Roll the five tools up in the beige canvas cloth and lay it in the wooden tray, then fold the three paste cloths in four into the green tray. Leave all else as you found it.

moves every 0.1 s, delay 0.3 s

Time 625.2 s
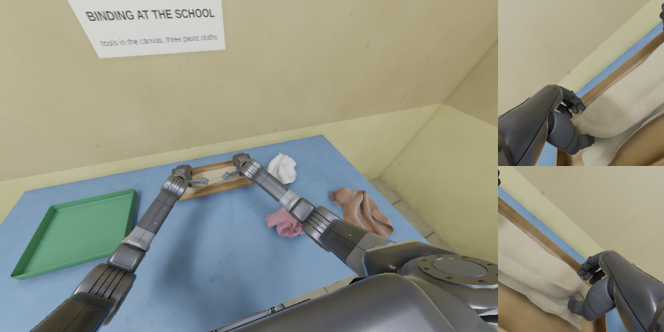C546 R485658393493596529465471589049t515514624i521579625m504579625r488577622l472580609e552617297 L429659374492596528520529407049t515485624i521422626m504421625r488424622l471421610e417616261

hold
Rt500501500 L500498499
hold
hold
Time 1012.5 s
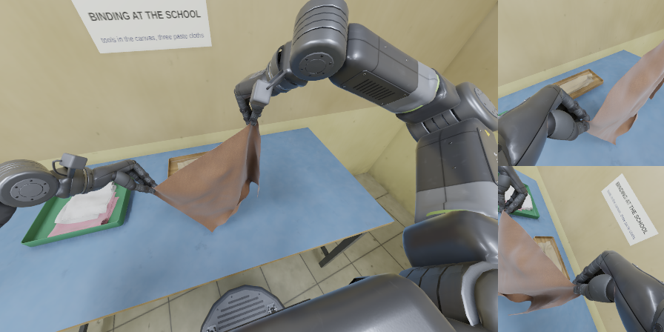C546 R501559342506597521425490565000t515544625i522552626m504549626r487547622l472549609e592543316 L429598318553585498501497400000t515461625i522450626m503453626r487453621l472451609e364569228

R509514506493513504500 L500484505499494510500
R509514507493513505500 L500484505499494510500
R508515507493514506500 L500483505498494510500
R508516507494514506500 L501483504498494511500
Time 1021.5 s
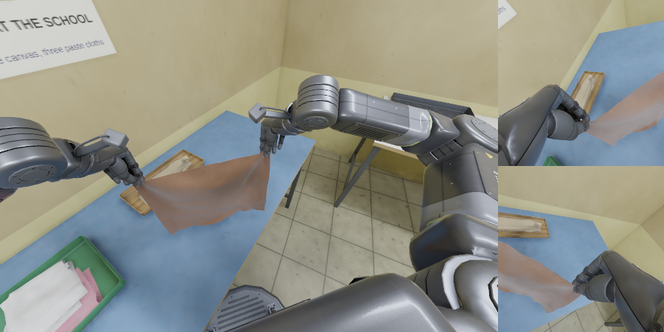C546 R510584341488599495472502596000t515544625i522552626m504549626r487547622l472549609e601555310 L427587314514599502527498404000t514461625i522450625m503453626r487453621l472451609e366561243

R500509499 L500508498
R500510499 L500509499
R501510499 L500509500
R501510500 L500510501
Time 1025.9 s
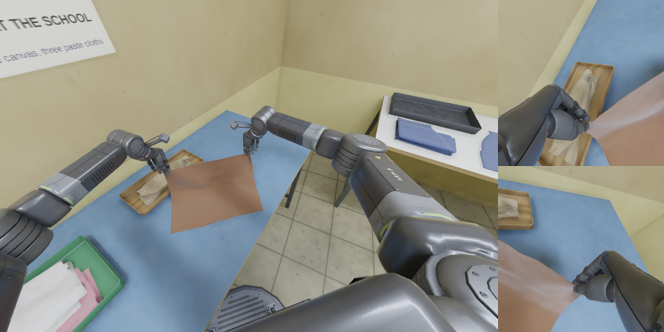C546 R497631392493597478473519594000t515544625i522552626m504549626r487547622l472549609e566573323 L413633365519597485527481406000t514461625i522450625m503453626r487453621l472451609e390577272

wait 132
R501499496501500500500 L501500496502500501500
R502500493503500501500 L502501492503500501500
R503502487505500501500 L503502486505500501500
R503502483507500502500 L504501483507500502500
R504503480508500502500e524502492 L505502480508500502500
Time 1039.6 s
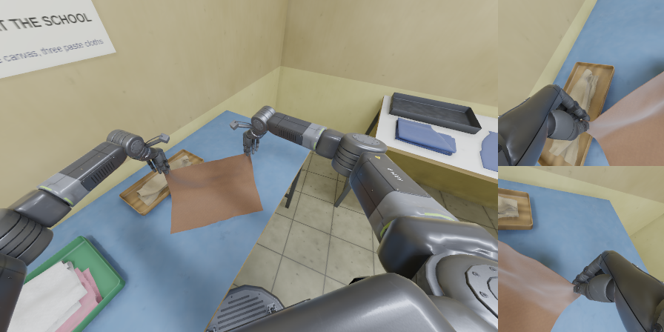C546 R497631391493598479473518595000t515544625i522552626m504549626r487547622l472549609e568573323 L413634364518597487527482405000t514461625i522450625m503453626r487453621l472451609e388578271

R506504478509500503500 L506502479509500502500
R506503477509500503500 L506502478509500502500
R506503477509500503500 L506502478509500503500
R506502477509500502500 L506502478509500503500
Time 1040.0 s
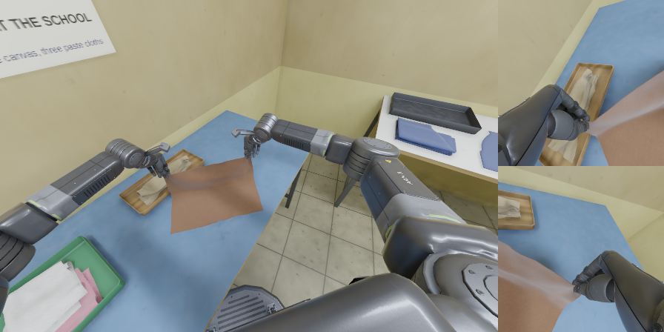C546 R498632387491599487473510596000t515544625i522552626m504549626r487547622l472549609e575575321 L414635359516599495527490404000t514461625i522450625m503453626r487453621l472451609e384580265

R507502478509500502500 L505502478509500502500
R506502477508500503500 L505502479509500502500e490505478
R506503477508500503500 L505502479509500502500
R505503478509500503500 L506503479508500503500
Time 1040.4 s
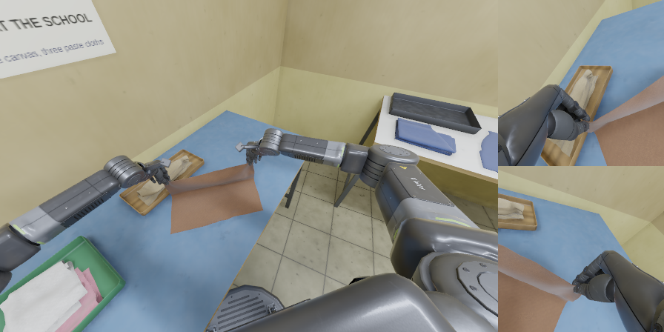C546 R500634378487599502472495596000t515544625i522552626m504549626r487547622l472549609e586578315 L417636351512599509527505404000t514461625i522450625m503453626r487453621l472451609e377584253

R506504479509500502500 L506503480508500502500
R505504479509500502500 L506504481509500502500
R506505480509500503500 L506506480509500502500
R505507481508500503500 L506507480509500503500
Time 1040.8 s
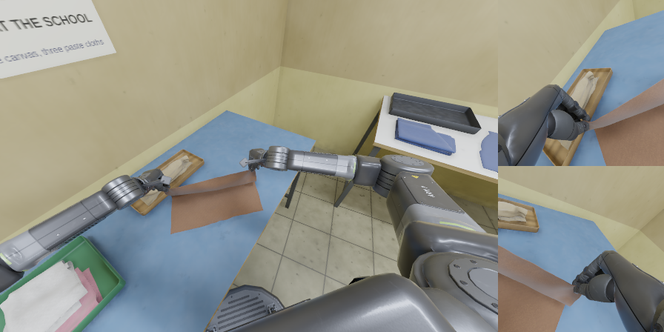C546 R502635371484598512473484595000t515544625i522552626m504549626r487547622l472549609e591581311 L418637344509598519527516405000t514461625i522450625m503453626r487453621l472451609e375586247

R506509481508500503500e511509487 L505509481508500503500
R505511481508500502500 L505510482508500502500
R506513481508500502500 L505510482508500502500
R505514481507500502500 L505511482508500502500
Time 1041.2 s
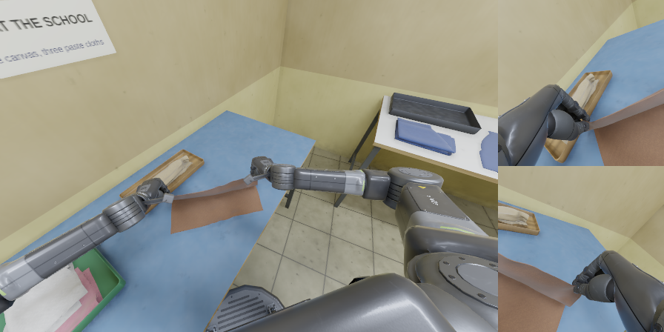C546 R504637363480595525474471592000t515544625i522552626m504549626r487547622l472549609e597586304 L421640337505594532526530408000t514461625i522450625m503453626r487453621l472451609e374591237

R505514482507500502500 L506512483507500502500e502509484
R504514483507500502500 L505514484507500502500
R504514485507500502500 L505514485507500502500
R504515485506500502500 L504515485506500502500
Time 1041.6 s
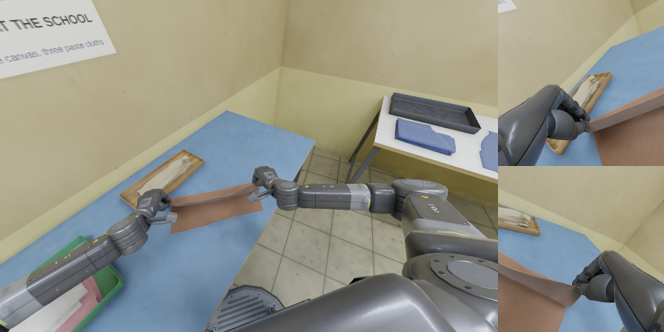C546 R506642356478591535475460588000t515544625i522552626m504549626r487547622l472549609e600591299 L422644331503591542525540412000t514461625i522450625m503453626r487453621l472451609e374596230

R504515485506500502500 L503515486506500502500
R504516486506500502500 L502516488506500502500
R503516488506500502500 L503517489505500501500
R502516490505500501500 L504515490505500501500
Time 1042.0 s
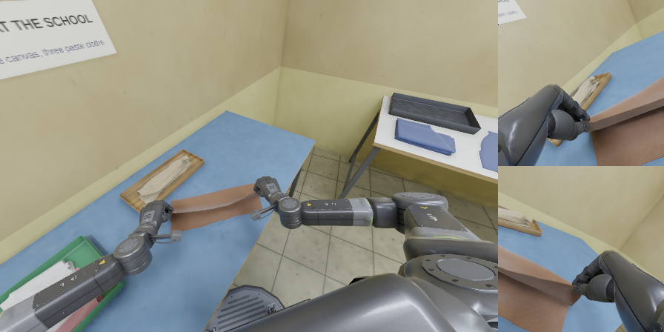C546 R507647351476588542476453585000t515544625i522552626m504549626r487547622l472549609e601595295 L424650326501587549524547415000t514461625i522450625m503453626r487453621l472451609e376599226

R502515491504500501500e498508494 L503514490504500501500
R502512493503500501500 L502512492504500501500
R502509496503500501500 L501509495
R501505498 L501505497
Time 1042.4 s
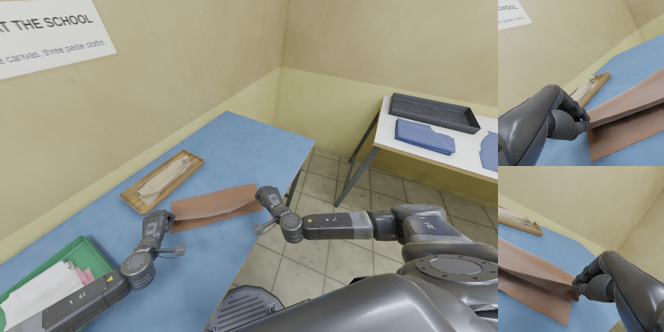C546 R508654346474583549477445580000t515544625i522552626m504549626r487547622l472549609e601601290 L425657321499583556523555420000t514461625i522450625m503453626r487453621l472451609e379604220

hold
hold
hold
hold
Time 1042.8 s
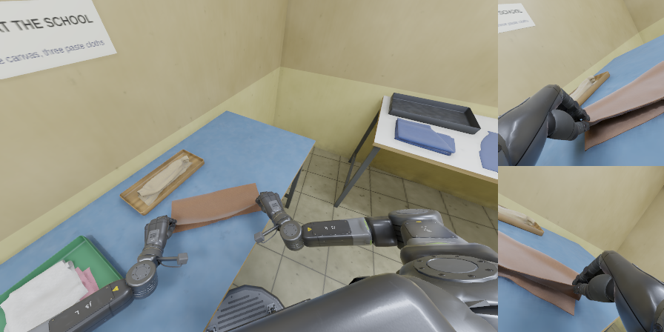C546 R509657345473581552477442578000t515544625i522552626m504549626r487547622l472549609e600602289 L425660320499581558523557421000t514461625i522450625m503453626r487453621l472451609e380606219

hold
R500500501 L499499502
R500500502
hold
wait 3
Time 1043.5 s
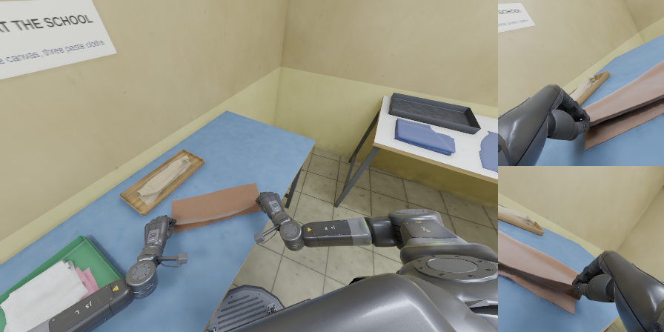C546 R509657345473581552477442579000t515544625i522552626m504549626r487547622l472549609e600602289 L425660320499581558523557421000t514461625i522450625m503453626r487453621l472451609e380606219

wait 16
R500500498 L500501499
R501501496 L501502497
R501503494 L502503494
R501504493 L502503493501500500500e499500498
R500504494 L502503493
R500503496 L501503495
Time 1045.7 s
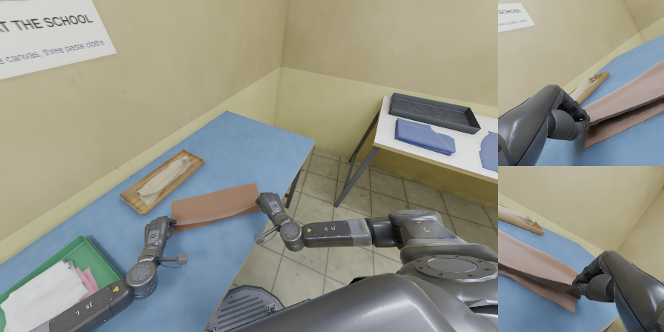C546 R509658344473581552477443579000t515544625i522552626m504549626r487547622l472549609e601603288 L425661319499581558523557421000t514461625i522450625m503453626r487453621l472451609e380606218

hold
R500501499
hold
hold
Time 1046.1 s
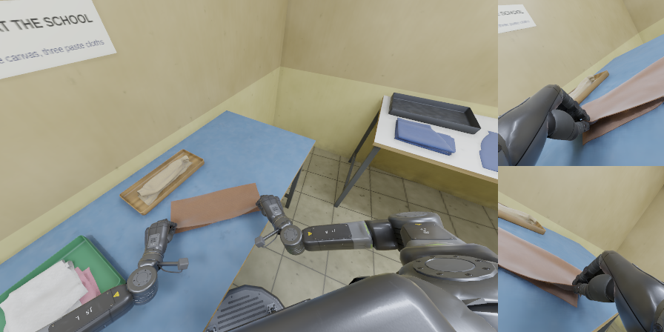C546 R509659342473581552477442579000t515544625i522552626m504549626r487547622l472549609e600603288 L426662317498581559523558422000t514461625i522450625m503453626r487453621l472451609e380606218

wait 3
Rt501517494
Rt501508497i499495498m500502499r500506500l499505500 Lt502491496i499503499m501497499r499494501l499495501
Rt500493499i499507499m500512500r500513500l499514501 Lt501504499i499489502m500486500r500490500l499486501
Rt500485499i499514500m500514500r500516500l500521501 Lt501512499i500484500m500482500r500478502l500481500
Rt500480499i499516500m501513499r500516500l501515500 Lt501514500i499483500m501486499r500484501l501483500
Ri499512500m500511500r500509500 Lt500511500i500487499m501490500r500489500l501492499
Rt500493500i500504499m500506500r500505500l501502499 Lt500504500i500494499l501497499
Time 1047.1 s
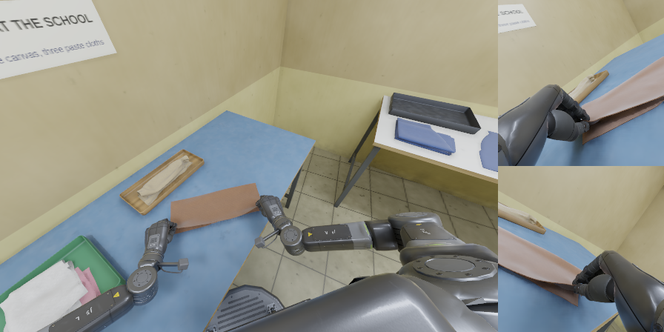C546 R509659342473581552477442579000t514543624i522555626m504555625r487555622l471558610e600603287 L426662317498581559523558422000t515462624i521447626m504446625r487446622l471442610e380606218

hold
Rt500501500 Li500501499
Rt500501500i500499500
hold
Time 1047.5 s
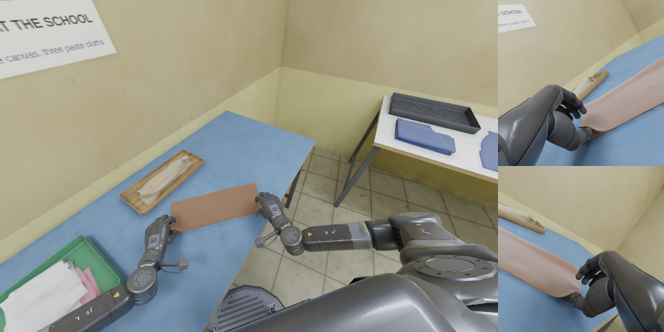C546 R509659342473581552477442579027t515525624i521568625m504568625r487567622l472569609e600603287 L426662317498581559523558422027t515474624i521432625m504432625r487432622l473430609e380606218

R501499499 L500499499
R501499498 L501499498
R501499497 L501498497
R502499496 L500498496
R503498494 L500498493499500500500
R504498491499500500500 L500498489
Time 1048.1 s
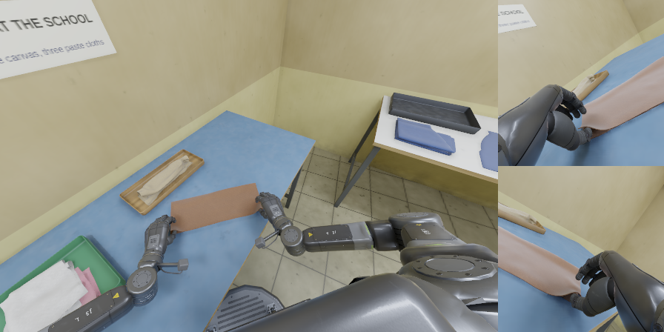C546 R510659341473581552477442579026t515526624i521567625m504568625r487568622l472570609e601603287 L426661316499581559523558422026t515474624i521433625m504432625r487432622l473430609e380606217

R505497489498500499500 L501497487498500500500
R506496489497500499500 L502497486498500500500
R505495490497500499500 L503495488496500499500
R503494492496500499500 L502494490495500498500
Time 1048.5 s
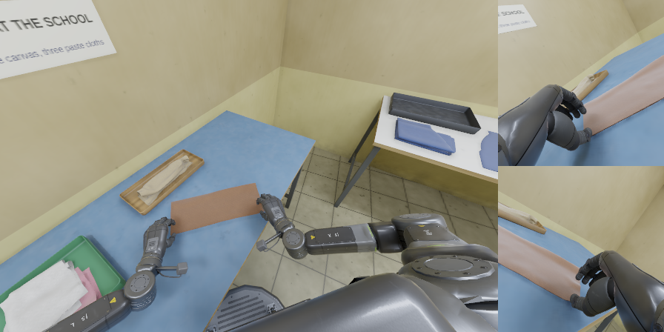C546 R511659338473582551477443579026t515526624i521567625m504568625r487568622l472570609e602603286 L426661313498581558523557421026t515474624i521433625m504432625r487432622l473430609e379605216

R502491493494500498500 L501489492494500498500
R502487494493500498500e506488506 L501486494494500498500
R501484495493500498500 L500484496494500498500
R501484496494500498500 L501485497494500498500
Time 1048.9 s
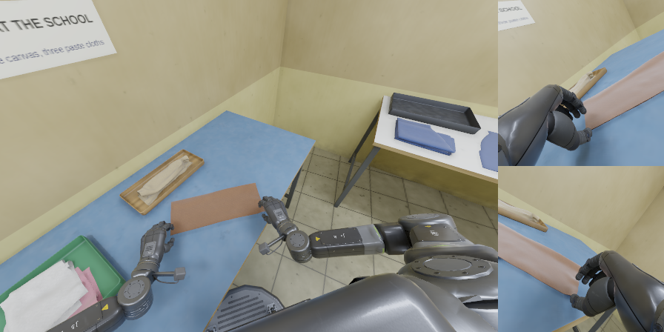C546 R513657335474584547476447582026t515526624i521567625m504568625r487568622l472570609e604601285 L427659308500584554524552418026t515474624i521433625m504432625r487432622l473430609e377602214

R500487498495500499500 L501487497495500499500
R500491498497500499500 L501490498496500499500
R501495500
R501497500499500500500 L500498500
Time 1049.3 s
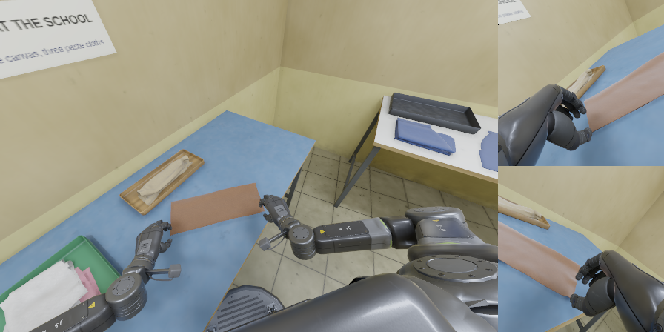C546 R513651332476589539475456586026t515526624i521567625m504568625r487568622l472570609e607597287 L427653306502588547525545414026t515474624i521433625m504432625r487432622l473430609e374598213

hold
hold
Rt500499500i500501500m500501500r500502500l500502500 Lt500501500i500499500m500499500r500499500l500499500
R498497501499498500500t500493500i500507500m500506500r500507500l500507500 L501497502499500500500t500507500i500493500m500494500r500493500l500493500
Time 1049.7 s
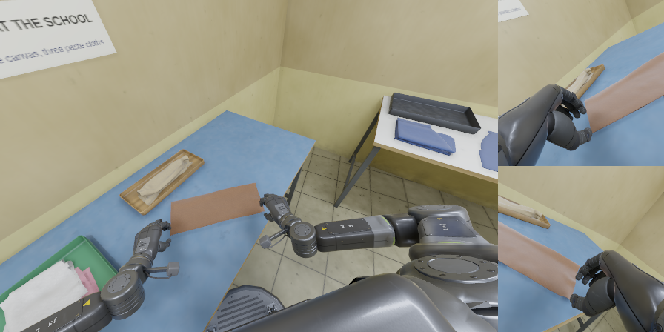C546 R514650332477590537475458587026t515526624i521567625m504568625r487568622l472570609e608595288 L427652305502590544525542413026t515474624i521433625m504432625r487432622l473430609e373597214

R496494502498495499500t500488500i500513500m500512500r500511500l500513500 L503494505498499499500t500512500i500488500m500488500r500489500l500488500
R494490505496493499500t500484500i500517500m500516500r500516500l500516500 L505491508497497498500t500516500i500484500m500484500r500485500l500484500
R492488506494491499500t500484500i500516500m500516500r500516500l501513499 L506490510496496497500t500516500i500484500m500484500r500484500l500487500
R490485507493489499500 L507489512494496496500e502502518
R488485507493487499500 L507488513494495496500l501498500e503502521
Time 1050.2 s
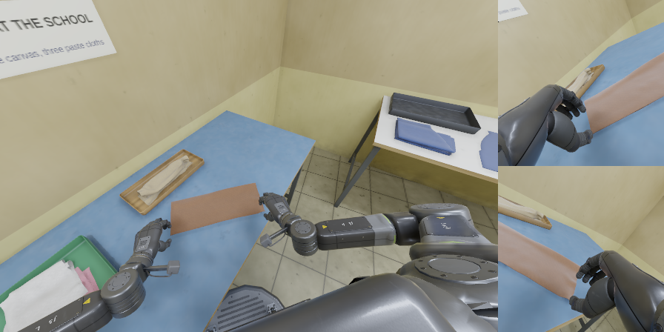C546 R512648332476591534471459587043t515518624i521576625m504576625r487576622l472579610e608593289 L428650306503590543526541413043t515482624i521424625m504424625r487424622l472421609e374597216

R485486507493486498500 L508487513494495495500l500498499
R484489507492487498500 L508489512494495495500l500498499
R482490508492487499500 L507490513494495496500
R481491508493487499500 L506492513494494496500l500501500
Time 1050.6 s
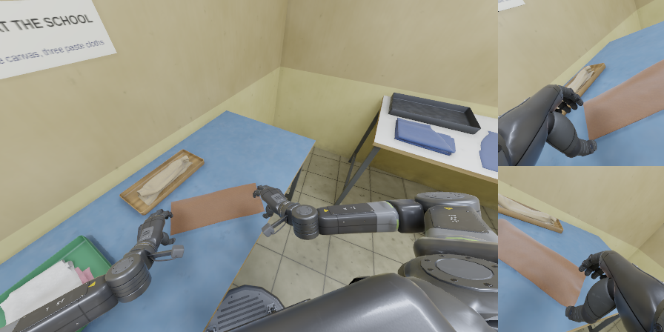C546 R508644334473594522457468585069t515505624i521589625m504589625r487589622l473589609e609586294 L431646311505593536534533412069t515495624i521411625m504411625r487410622l473411609e375599223

R480494508494487498500 L507495513494494496500
R480495508494487498500 L508497513495494496500
R479497508494487498500 L510499512496494496500
R477497508495487498500e478482525 L511499510496493496500
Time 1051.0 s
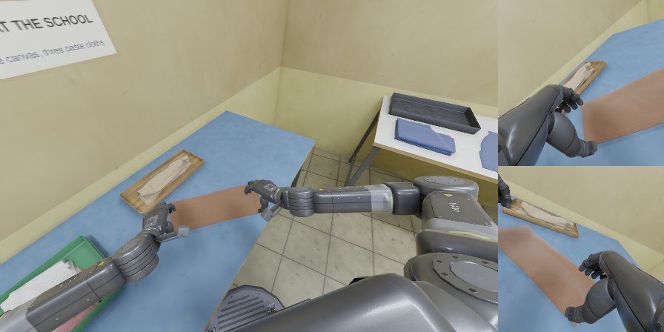C546 R501641336472596509444476579069t515505624i521589625m504589625r487590622l473589609e606582299 L434643315508595530541524412070t515496624i521411625m504411625r487410622l472409608e377601229

R475499508496487498500e473481527 L513499508496492496500
R475500509496488497500 L515499507497492497500
R473503509496488497500 L517501506498492497500
R472504509497488497500 L517502506498492497500
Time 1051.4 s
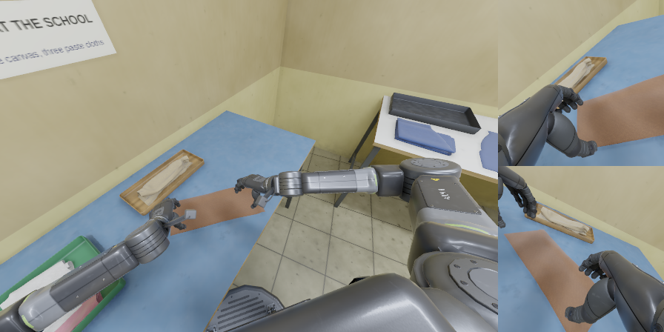C546 R491640339475597496428485568069t515505624i521589625m504589625r487590622l473589609e596574311 L439643319511596524551515415070t515496624i521411625m504411625r487410622l473411609e384606238

R470506509497487497500 L519503505498492497500
R470506509497488497500 L519504504498492497500e521510516
R471506509498489498500 L519505502498493497500
R474507508498490498500 L517505502498493497500
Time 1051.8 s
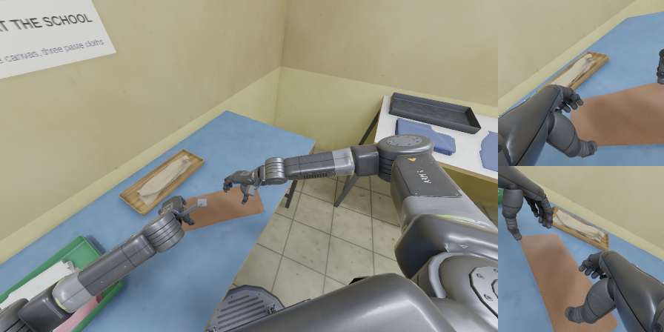C546 R482641342480597488419490557069t515505624i521589625m504589625r487590622l473589609e586568318 L444643322513597522560510420070t515496624i521411625m504411625r487410622l473411609e390610243

R478506506498492498500 L515505500498495498500
R484504503498494499500 L511503500499496499500
R491501501
R497500500 L502500499
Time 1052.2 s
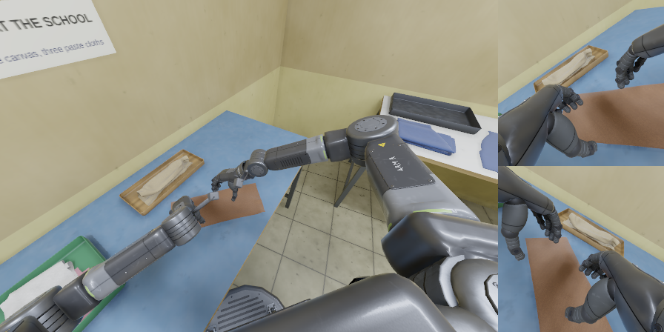C546 R470645346486597481410496542069t515505624i521589625m504589625r487590622l473589609e567564325 L453645323515597520569504427070t515496624i521411625m504411625r487410622l473411609e400615249

hold
hold
hold
hold
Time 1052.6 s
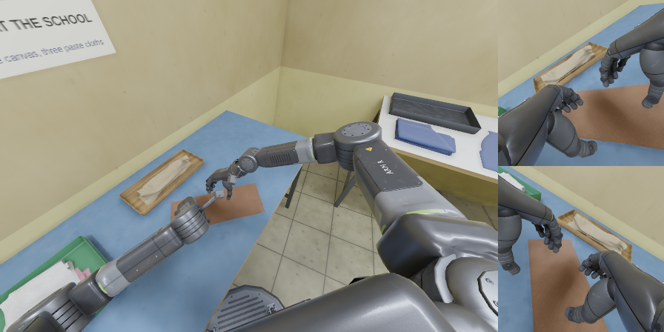C546 R467646346488597479408497539069t515505624i521589625m504589625r487590622l473589609e564567325 L455646323515597520570504429070t515496624i521411625m504411625r487410622l473411609e402615249

R501499498
L500499498
hold
hold
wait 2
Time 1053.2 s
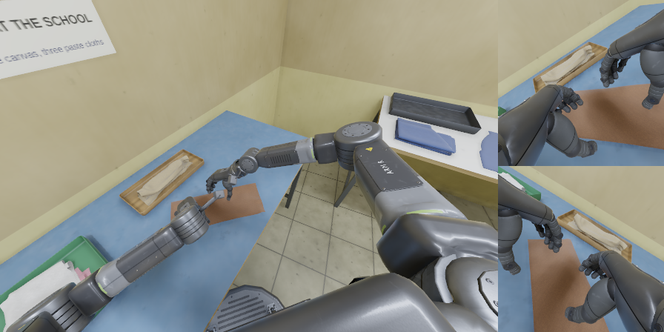C546 R467646346488597479408496539069t515505624i521589625m504589625r487590622l473589609e565567325 L455646323515597520570504429070t515496624i521411625m504411625r487410622l473411609e402615249

B501496505
B501488514
B502479525
R503499500 B504470535
L505498500500500500500 B506462545
B507454554
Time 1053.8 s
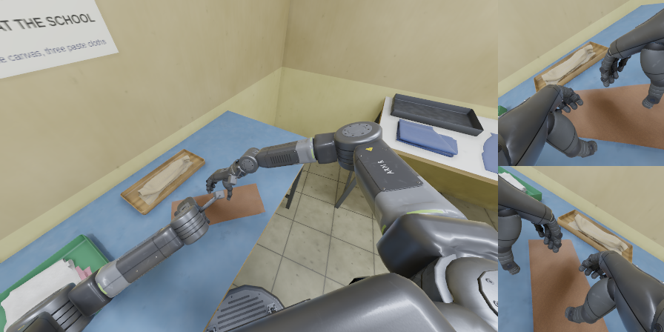C546 R467646346488597480408497539069t515505624i521589625m504589625r487590622l473589609e566567326 L455646323516597520570504429070t515496624i521411625m504411625r487410622l473411609e403615250

L501499501 B508448562
B509443569
B510439574
B511436578
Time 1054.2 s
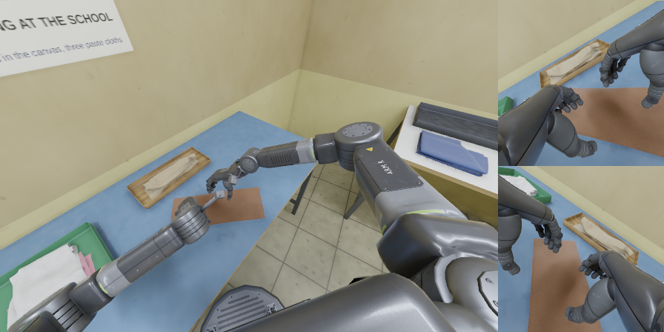C546 R467646346488597479408497539069t515505624i521589625m504589625r487590622l473589609e566567328 L456646323516597520570503429070t515496624i521411625m504411625r487410622l473411609e404616249

B512433580
B512432582
B512432581
B512434579
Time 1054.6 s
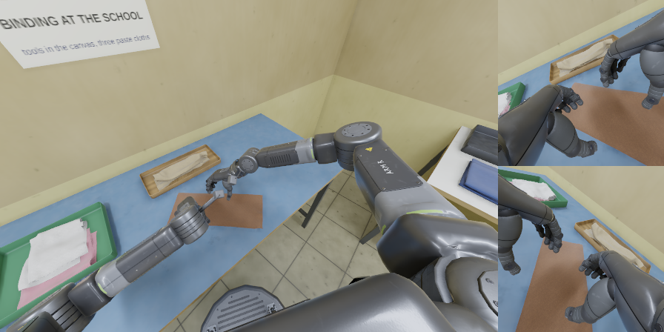C546 R467646346488597480408496539069t515505624i521589625m504589625r487590622l473589609e565567329 L455646324516597520570503429070t515496624i521411625m504411625r487410622l473411609e404615248

B511435578
B510441572
B509446566
B508451559
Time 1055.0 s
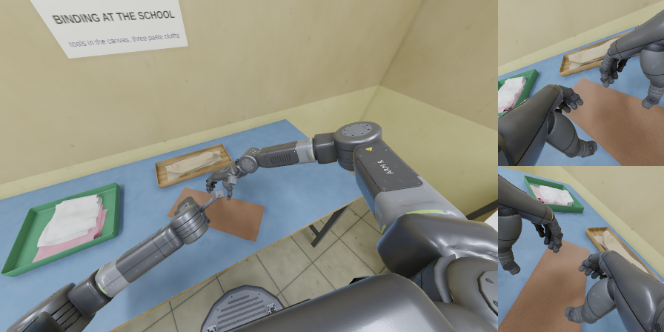C546 R467646346488597480408496539069t515505624i521589625m504589625r487590622l473589609e564567326 L455646324516597520570503429070t515496624i521411625m504411625r487410622l473411609e401615250

B506457551
B505465542
B504473532
B502482522
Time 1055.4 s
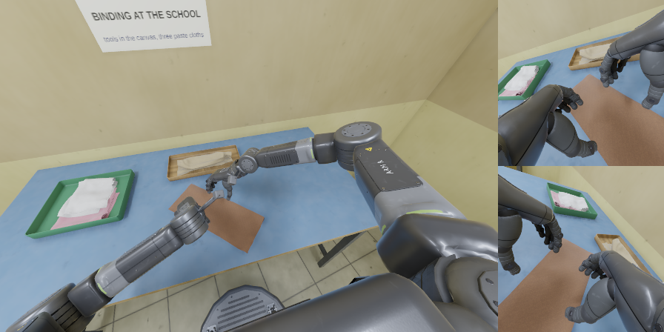C546 R466646346487597479408496539069t515505624i521589625m504589625r487590622l473589609e564567325 L454646323515597520570503429070t515496624i521411625m504411625r487410622l473411609e401615249

B501491511
hold
hold
hold
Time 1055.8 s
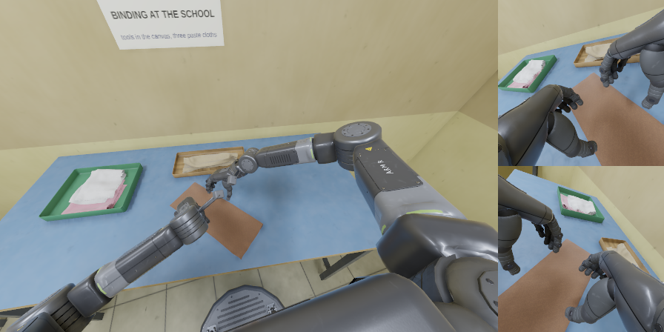C546 R466646346487597479408496539069t515505624i521589625m504589625r487590622l473589609e563567325 L454646323515597520570503429070t515496624i521411625m504411625r487410622l473411609e400615248

hold
hold
hold
hold
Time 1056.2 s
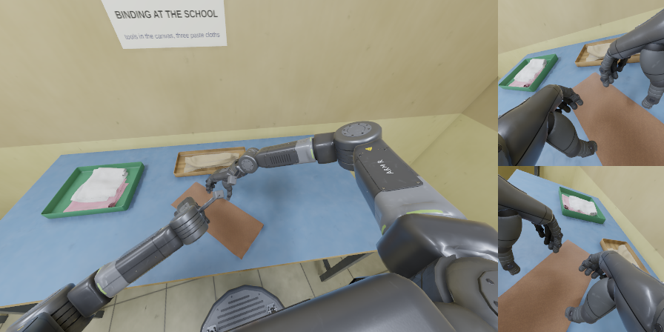C546 R467646346488597480408497539069t515505624i521589625m504589625r487590622l473589609e565567325 L455646323516597520570503429070t515496624i521411625m504411625r487410622l473411609e402615249

hold
R501504499 L501503498
R503509498 L503508498
R505515498 L505515497
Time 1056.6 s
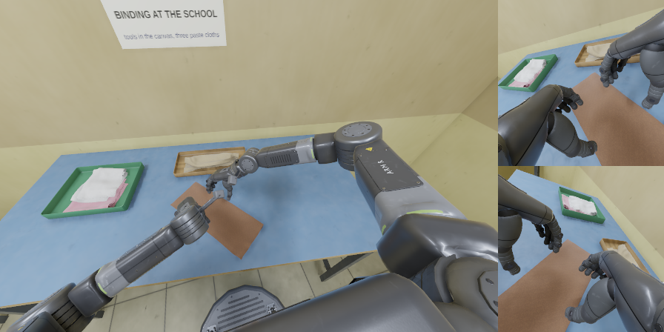C546 R467646346488597479408496539069t515505624i521589625m504589625r487590622l473589609e564567325 L455646323516597520570503429070t515496624i521411625m504411625r487410622l473411609e401615249

R506517498 L507518496
R506520497 L507521495
R506521497 L507521496
R505519498 L505520497
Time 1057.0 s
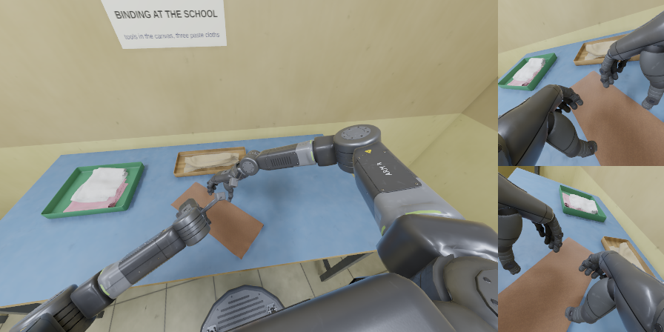C546 R468649346488597479408497539069t515505624i521589625m504589625r487590622l473589609e565569325 L456649323516597520570503429070t515496624i521411625m504411625r487410622l473411609e403616248

R504516498 L505517497
R502513498 L503514498e502502499
R501512498 L501513499e501501499
R500510499 L499511500e500500499
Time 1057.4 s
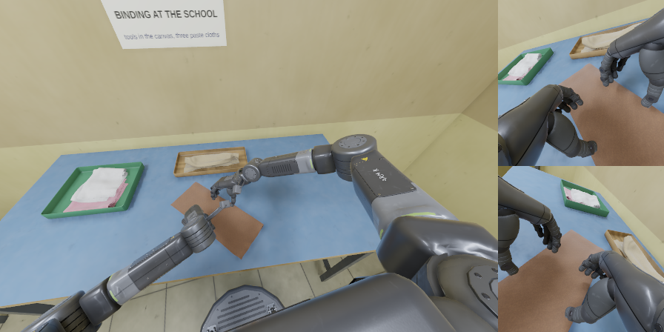C546 R470658345488597479408497539069t515505624i521589625m504589625r487590622l473589609e565576323 L459659322516597520570503429070t515496624i521411625m504411625r487410622l473411609e405620245

R500509499 L500510499
R500507499 L500507499
R500505498 L500505499
R500503499 L500504499
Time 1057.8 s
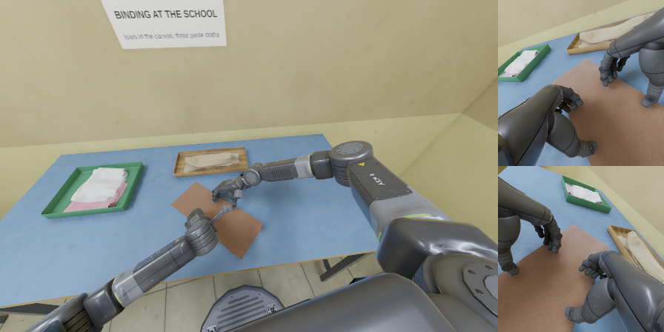C546 R471663345488597479408497539069t515505624i521589625m504589625r487590622l473589609e565580322 L459664322515597520570503429070t515496624i521411625m504411625r487410622l473411609e406620245

Lr501500499
R501503499
hold
hold
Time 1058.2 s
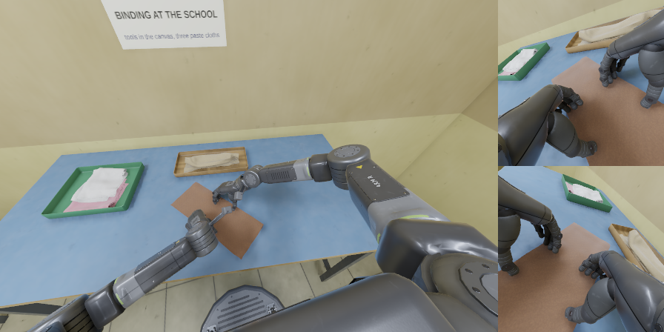C546 R470665345487597480408496539070t515504624i521589625m504589625r487590622l473589609e564581322 L459665322516597520570503429070t515496624i521411625m504411625r487410622l473411609e406620245

Rt500507500i500495500m500495500r500496500l499493501 Lt500494500i500506500m500505500r500506500l500507501
hold
Ri500495500m500495500r500495500 Li500506500m500505500l500506500
Rt500506500i500495500m500495500r500495500l500496500 Lt500494500i500506500m500505500r500505501l500504500
Rt500506500i500495500m500495500r500495500 Lt500494500i500505500m500505500r500505501l500504500
Ri500495500m500495500r500495500l500497500 Lt500494500i500505500m500505500r500505500l500505500
